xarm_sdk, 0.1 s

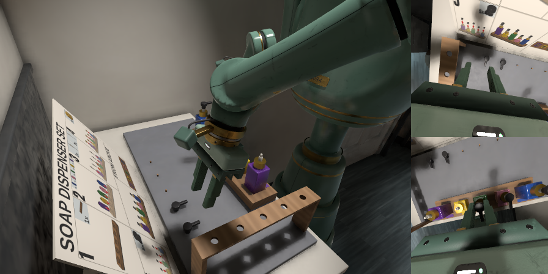R 333 -108 178, 34 -1 -94, -2 -100 0, 20. L 526 96 162, 26 1 -97, 0 -100 -1, 38. Base. Camera 687 368 493, -42 -73 -54, -88 48 4
right.set_servo_cartesian([332.6, -107.5, 178.3, 179.8, -20.0, -1.3])
right.set_gripper_position(154)
left.set_servo_cartesian([526.2, 95.9, 162.3, -179.6, -14.8, 0.0])
left.set_gripper_position(294)
base.move(0.0, 0.0, 0.0)

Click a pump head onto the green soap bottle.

right.set_servo_cartesian([333.0, -107.5, 176.4, 179.8, -20.0, -1.3])
right.set_gripper_position(0)
left.set_servo_cartesian([526.4, 95.9, 162.2, -179.6, -14.8, 0.0])
base.move(0.2, 0.2, 0.0)
